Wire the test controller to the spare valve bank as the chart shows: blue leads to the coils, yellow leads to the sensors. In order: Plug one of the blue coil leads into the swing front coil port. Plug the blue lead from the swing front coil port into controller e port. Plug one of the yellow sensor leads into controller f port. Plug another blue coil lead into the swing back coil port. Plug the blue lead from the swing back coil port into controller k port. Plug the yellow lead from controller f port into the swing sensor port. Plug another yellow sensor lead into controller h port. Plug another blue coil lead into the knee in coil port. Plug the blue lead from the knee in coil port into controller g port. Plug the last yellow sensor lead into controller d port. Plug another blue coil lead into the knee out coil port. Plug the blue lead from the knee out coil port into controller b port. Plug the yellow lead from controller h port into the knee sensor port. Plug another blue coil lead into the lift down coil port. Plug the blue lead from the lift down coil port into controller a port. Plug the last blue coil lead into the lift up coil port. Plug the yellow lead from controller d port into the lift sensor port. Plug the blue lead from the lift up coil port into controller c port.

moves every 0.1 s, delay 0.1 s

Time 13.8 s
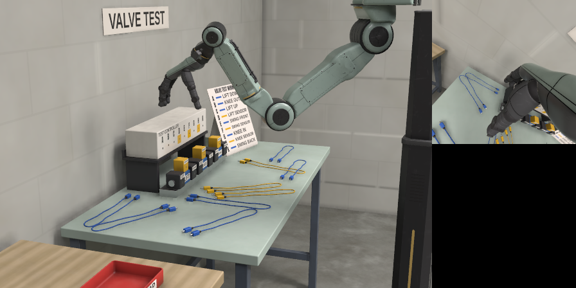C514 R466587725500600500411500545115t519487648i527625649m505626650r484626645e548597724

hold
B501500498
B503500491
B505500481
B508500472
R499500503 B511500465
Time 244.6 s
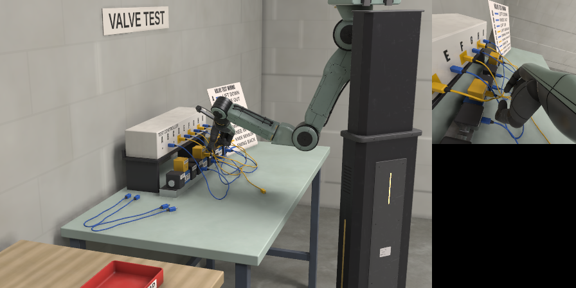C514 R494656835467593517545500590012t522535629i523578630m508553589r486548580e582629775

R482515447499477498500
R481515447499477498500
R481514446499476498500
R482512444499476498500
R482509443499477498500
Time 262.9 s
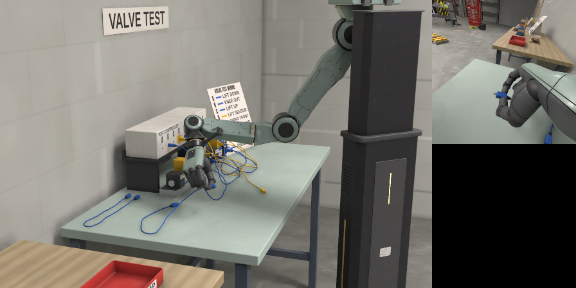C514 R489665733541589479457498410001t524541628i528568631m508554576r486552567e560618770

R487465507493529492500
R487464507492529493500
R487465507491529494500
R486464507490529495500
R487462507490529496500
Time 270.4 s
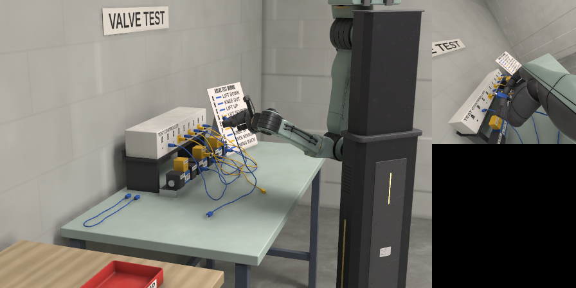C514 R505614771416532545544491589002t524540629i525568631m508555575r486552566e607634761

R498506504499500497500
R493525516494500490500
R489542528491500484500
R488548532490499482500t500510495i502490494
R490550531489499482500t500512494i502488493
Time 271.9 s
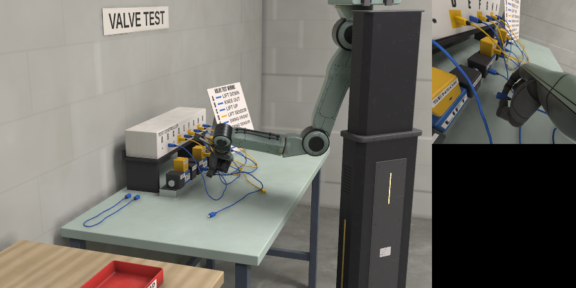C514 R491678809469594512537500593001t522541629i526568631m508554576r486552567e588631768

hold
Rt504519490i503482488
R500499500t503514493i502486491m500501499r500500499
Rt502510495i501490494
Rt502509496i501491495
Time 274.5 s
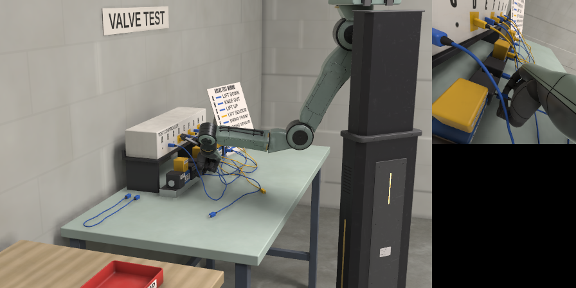C514 R480679813472595512540500592001t522541629i525568632m508554576r486552567e573626770

R496500499501500503500
R495501500502500505500
R493500500502500504500
R491498499
R491499499
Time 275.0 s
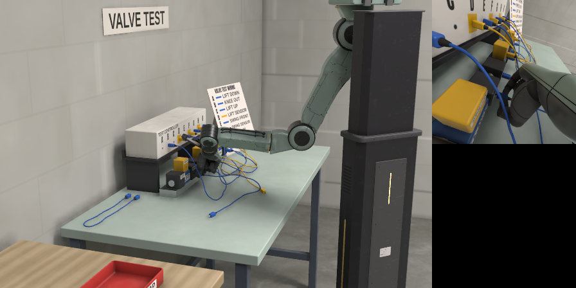C514 R479679813468593514540500592001t521541629i524569632m508554576r486552567e575626770

R491501500
R493501501
R494499502
R493498503
R493497502
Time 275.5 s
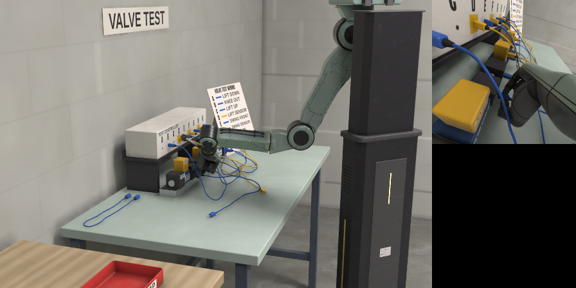C514 R479679813467593515540500592000t519542629i524569632m508554576r486552567e574626770

R493497500
R493497499
R493499500
hold
R493500501
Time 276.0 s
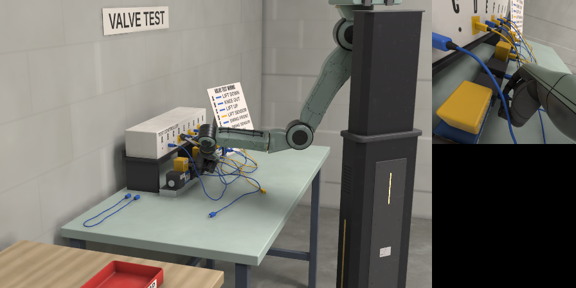C514 R478679813467593515540500592000t519542629i524569632m508554576r486552567e573625770

hold
hold
R497500500t505517491i504481488m500500501r500499501
R501500500t504508495i502492493m500499506r500498505
R502500500t503497499i500504497m500499510r500499506
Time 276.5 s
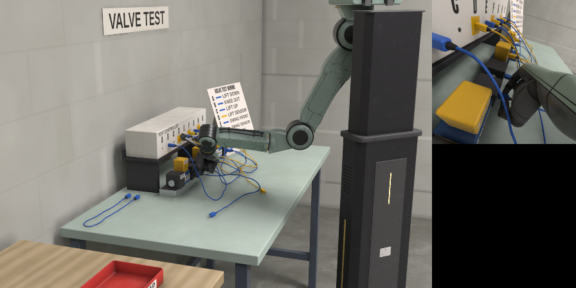C514 R478679813467593515540500592000t520542629i524569632m508554576r486551568e573626770

Rt502494500i499509498m499501509r500497509
R502497499t502493501i499510500m499500507r500498508
R504495498i499506501m500499504
R505491496t500498500i499501500m500500502
R506487495i500499500m500500501
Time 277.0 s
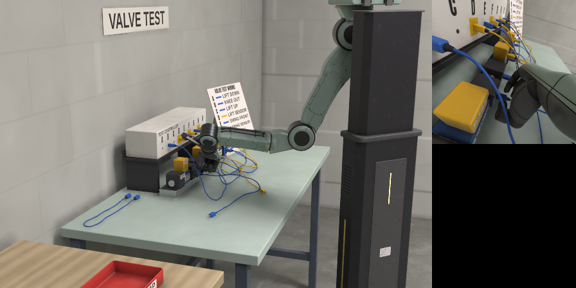C514 R479677813467593514540500592012t523534629i523579630m508552589r486548579e575626769

R508486494t500501500
R511487494
R510490494
R508494496
R504497498
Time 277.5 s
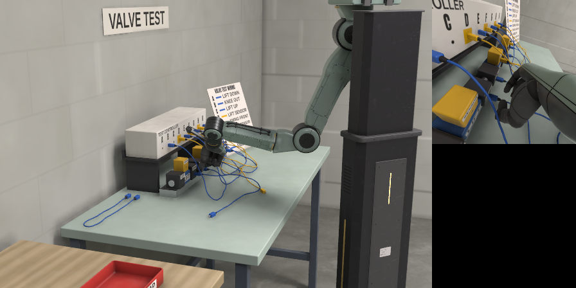C514 R484670810467593514540500592011t522535628i524578630m508552589r486548580e579628768

hold
hold
hold
hold
R505494496500498500500
R509489490500495500500
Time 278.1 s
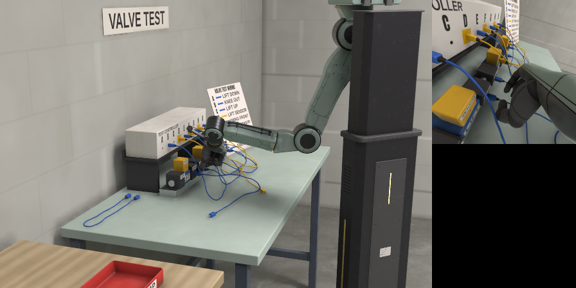C514 R484670809467593514540500592011t522535628i524578630m508552589r486548580e580628768

R510492477500488500500
R508499464500481500500
R505507456500476501500
R502513453500473501500
R502515451500473501500
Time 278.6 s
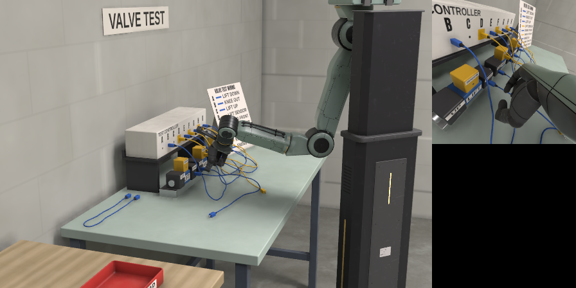C514 R488668794464593505513500599011t522535628i524578630m508552589r486548580e593632765

R503514450499473500500
R505511450499473500500
R507508450499473501500
R511505450498473501500
R514503452498473502500
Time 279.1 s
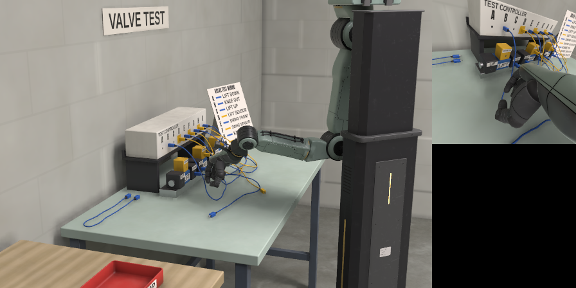C514 R490675765466593487462499593011t522535628i524578630m508552589r486548580e608635765

R517503454498473502500
R517504456497474502500
R513508462497478502500
R508512470497483501500
R503514480498490500500
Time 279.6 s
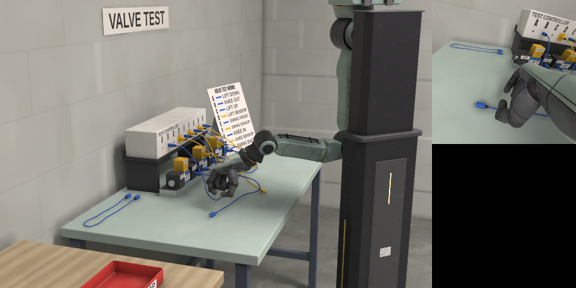C514 R499677740474592470424499565011t522535628i524578630m508552589r486548580e620635768

R499513489498496500500
R499508496
hold
hold
hold
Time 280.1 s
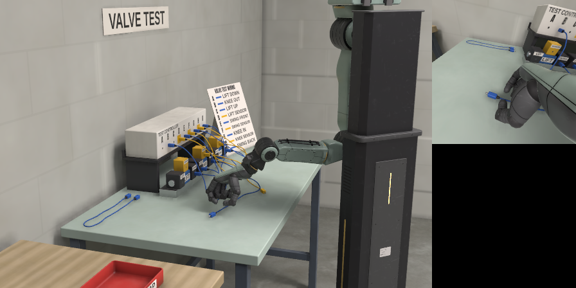C514 R500682734477591466418501557011t522535628i524578630m508552589r486548580e621635769

hold
R494502496500499501500
R489505492500498501500
R487509491500498500500
R488512492
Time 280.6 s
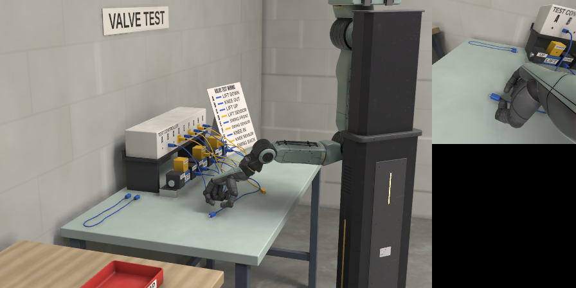C514 R496684732477591465417500556011t522535628i524578630m508552589r486548580e619635768

R491512493499499500500
R495512496
R498511499500499501500
R500510500
R501506500500500500500
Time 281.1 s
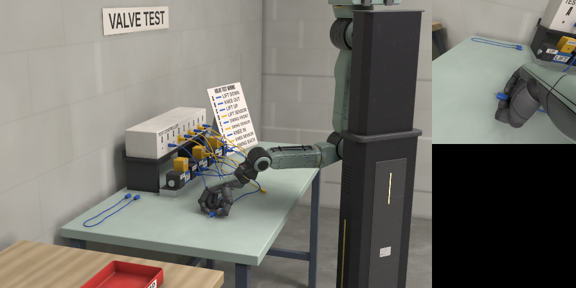C514 R493690729477591464416500554011t522535628i524578630m508552589r486548580e614635766

R501503500
Rt499499501
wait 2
Rt499502501i500497501
Rt499504501i500495501
Ri500495500
Ri501495500
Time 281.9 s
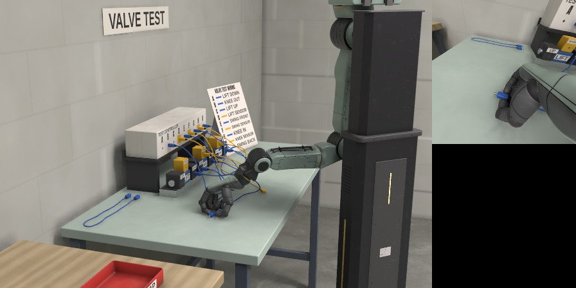C514 R493691729477591464416500554006t523538629i524574631m508552589r486548580e614635766

Ri501495500
R500503501t499501500i500495500
Rt500500499i500497498
Rt501507496i502492495m500500497r500500497
Rt501515493i503486492m500500496r500500496
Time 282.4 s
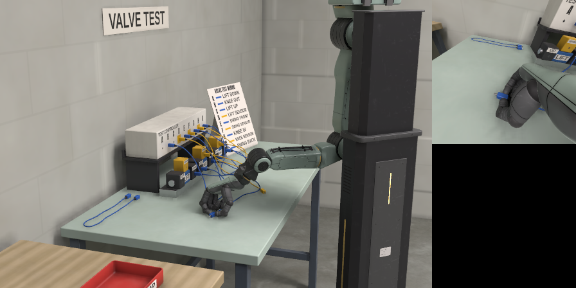C514 R493691729477591464416500554003t523539628i524569630m508552589r486548580e614635766

Rt501516492i503485491m500500496
Rt501518492i502483491m500500496r500500497
Rm500500496r500500497
Rm500500496r500500497
Rm500500496r500501497
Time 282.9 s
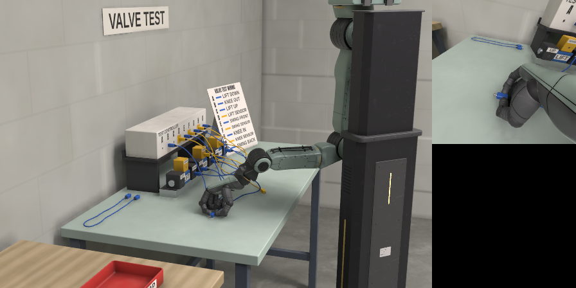C514 R493691729477591464416500554000t523541628i528568631m508553582r486548574e614635766

Rm500500496r500501497
hold
Rt502517491i500483489m500501497r500501497
R500498501
R500490502500501500500
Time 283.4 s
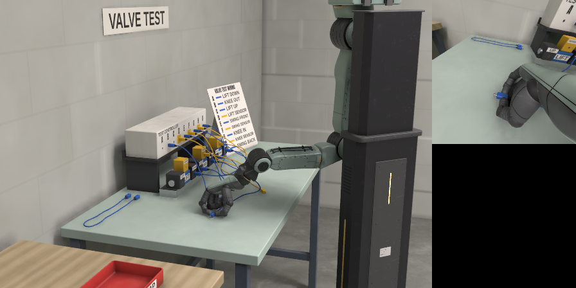C514 R493691729477591464416500554001t522541628i527568631m508553577r486550569e614635766

R496478507500505500500t503516493i501484490r500502498
R490469517501511500500t503511495i501488493m500501499
R484468527501517501500t502508497i499491495
R479474535501522501500t502510496i499489494
R475478539501524500500t502512494i501488492
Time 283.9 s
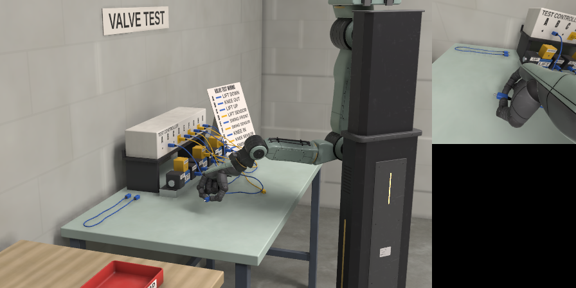C514 R488678739470591470429499570002t523540628i524568631m508555575r486552567e612635765

R473479540501525500500t502515493i503486491
R473477539502525500500t502516492i503485490
R473475538502525500500t503518491i504483489
R474473538501525500500
R476472539501525500500t503519491i501481488
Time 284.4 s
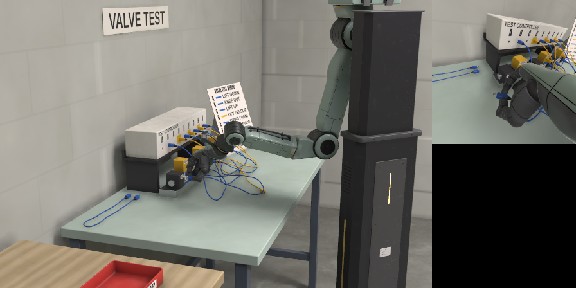C514 R473665761459591488468498595002t523541628i526568631m508555575r486552567e594632761

R480473541502525499500
R484475543502526499500
R486477543501526500500
R486480543501525500500
R484485540501521499500
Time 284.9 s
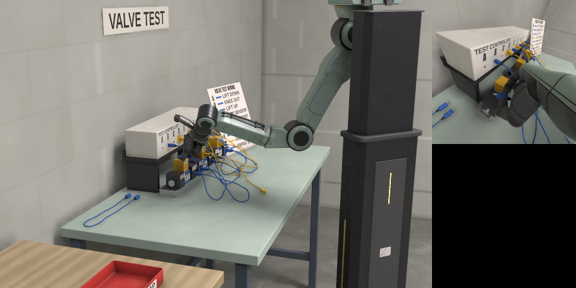C514 R463651785459591509516497599001t523541629i525568631m508555575r486552567e571624760

R481492533501516499500
R481497523501511500500
R485500513500505500500
R491500506
R497500502
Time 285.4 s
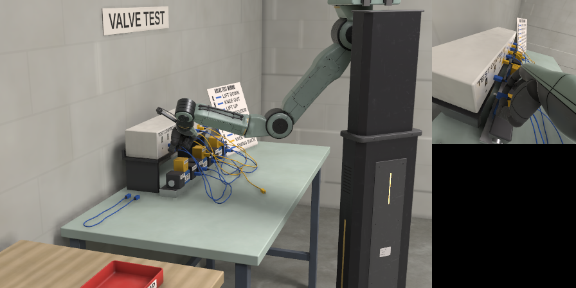C514 R454649799463591518537497593001t523541629i525568631m508555575r486552567e553613763

Rt503517491i503483489
Rt503513494i502486492
Rt502509496i502490495
hold
hold
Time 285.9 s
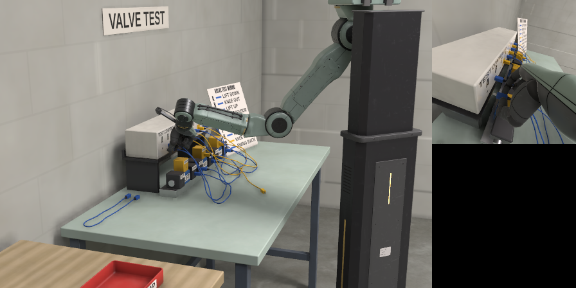C514 R454649799463591518537497593002t524541629i526568631m508555575r486552567e552613764

hold
R495499501499504497500
R490499502498508494500
R490499502t502510496i501490494
R493500502500502498500t502512495i502488493m500499501
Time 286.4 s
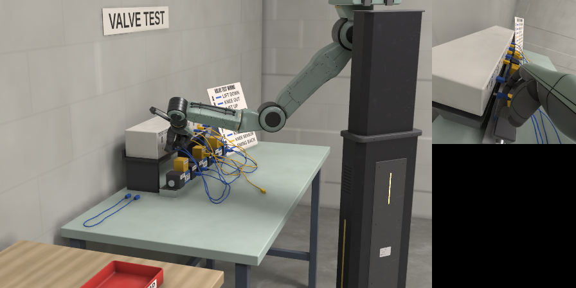C514 R451648800468593519543496590002t524540629i525568631m508555575r486552567e546607764

R495499502t502511495i502489493
R495498502t501509496i501491495
R496499502t501510496i500490494
Rt502512495i501488493
Rt503514494i502486492
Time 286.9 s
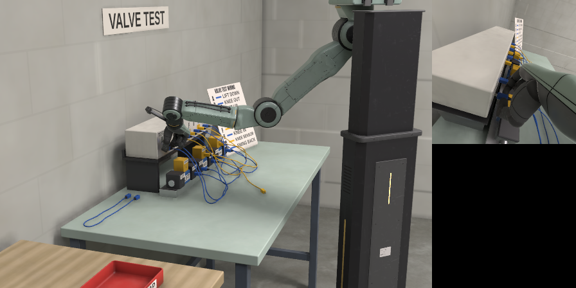C514 R449648801470593519544496590001t522541629i524568631m508554576r486552567e542603764

Rt503516493i503484491
Rt504518491i504483489
Rt504519490i504481488
hold
hold
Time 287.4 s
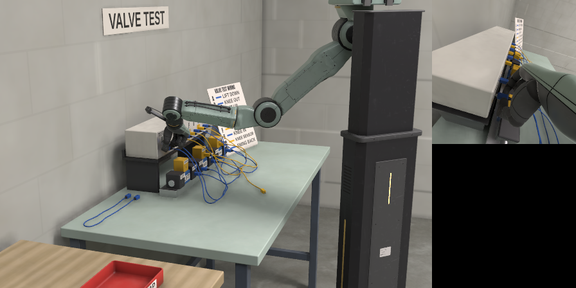C514 R449648801469593519544496590001t522541629i525569631m508554576r486552567e542603764

R498501501500501501500
R496501500
R494499500500501500500
R492499500
R492500500
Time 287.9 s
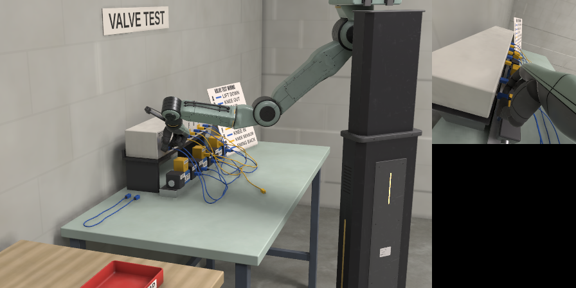C514 R448648801469593520545496589001t522541629i525569632m508554576r486552567e541602764

R492501501
R493501503
R493500504
R493499504
R494498503
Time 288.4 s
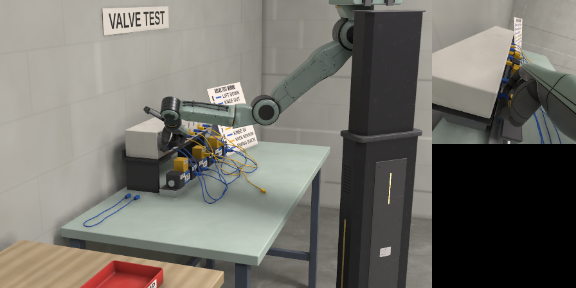C514 R447648801469593520545496589001t522541628i525569632m508554576r486552567e540601764

R495498501
R494497500
R493498500
R492499501
hold
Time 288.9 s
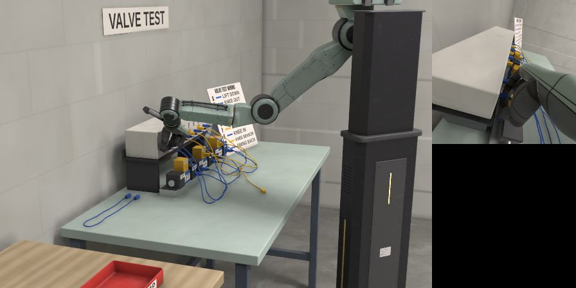C514 R447648801470593520545496589001t521542628i525569632m508554576r486552567e539600764

hold
hold
R498500500t504509496i502489494
R501500500t501500500i500499500
R502500500t500499500i500501500
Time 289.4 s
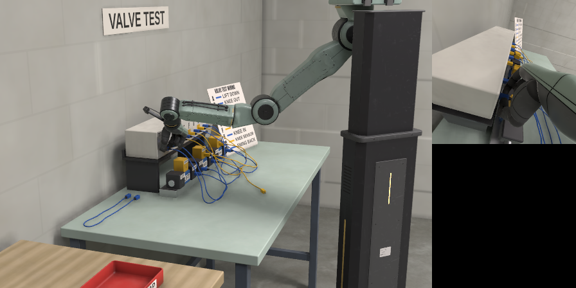C514 R447648801469593520545496589001t521541628i525569632m508554576r486552567e540600764

hold
R502498499t500499500i500501500
R503496498i500501500
R504491496t499495499i499505499m500500501r500500501
R506487494t500495500i499507498m500499506r500498505
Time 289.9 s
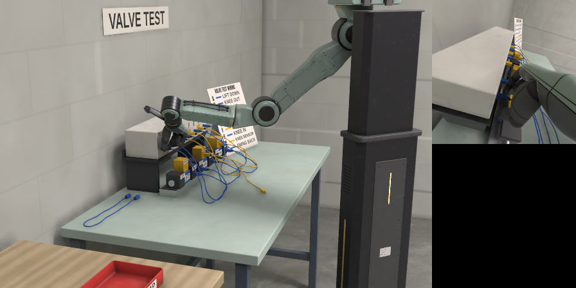C514 R448647801469593520545496589004t521539629i525572632m508554576r486552567e541602764

R508485492t501497500i499505498m500500507r500496508
R510486492t501501501i499501500m500500507r500497508
R510490494i500499500m500500507r500499507
R508494496m500499506
Rr500500503
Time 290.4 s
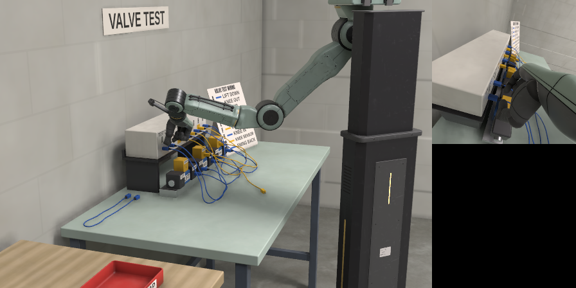C514 R452640797469593520545496589009t522537629i523577631m508553587r486548578e544605762

Ri500499500
hold
hold
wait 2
R501499501 B500500501
R501500502 B500500502
